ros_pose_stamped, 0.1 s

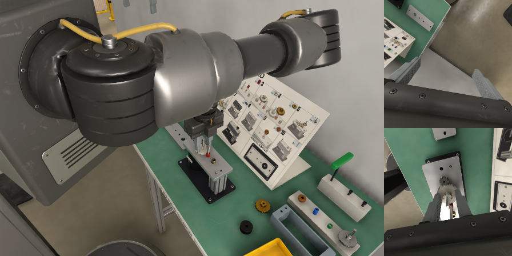R 401 -187 952, 0 0 -100, 91 -41 0, 30. L 583 188 1256, 0 0 -100, 0 100 0, 110. Base. Camera -92 -473 1554, 61 41 -68, 55 -83 0
right_pose: {position: {x: 0.4008, y: -0.1866, z: 0.9522}, orientation: {x: 0.840, y: 0.543, z: 0.003, w: 0.000}}
right_gripper: {position: 0.0296}
left_pose: {position: {x: 0.5825, y: 0.1882, z: 1.2564}, orientation: {x: 0.000, y: -1.000, z: 0.000, w: 0.000}}
left_gripper: {position: 0.1100}
base: {forward: 0.0000, left: 0.0000, turn_left: 0.000}

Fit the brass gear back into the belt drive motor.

right_pose: {position: {x: 0.4008, y: -0.1866, z: 0.9551}, orientation: {x: 0.840, y: 0.543, z: 0.003, w: 0.000}}
left_pose: {position: {x: 0.5824, y: 0.1884, z: 1.2564}, orientation: {x: 0.000, y: -1.000, z: 0.000, w: 0.000}}
